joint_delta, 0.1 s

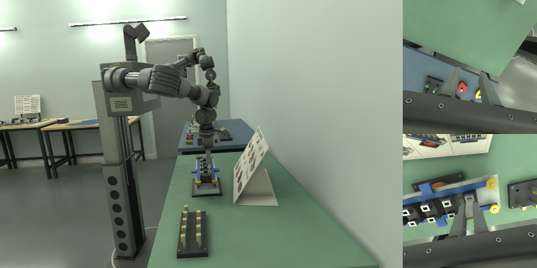R joints 88 39 -109 104 -71 -6 144, 491 -281 186, 0 0 -100, 17 -98 0, 13. L joints 120 38 -119 123 -70 14 -78, 451 269 361, 0 0 -100, -93 -36 0, 36. Torso joints 886. Base. Camera 645 -1278 552, -17 96 -23, 98 16 -6

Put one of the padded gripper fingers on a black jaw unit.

R494499499495504495496487 B500500500
